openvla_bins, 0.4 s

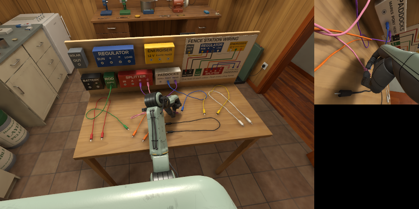R 112 50 843, 48 67 56, 26 -72 64, 0, tips 22 42 129, 24 69 131, 8 53 78, -14 50 69. Base. Head 83 48. Camera 682, 0 -67 -74

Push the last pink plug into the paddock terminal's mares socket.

127 125 127 128 123 124 0 128 128 128 128 128 128 128 128 128 128 128 128 128 128 128 128 128
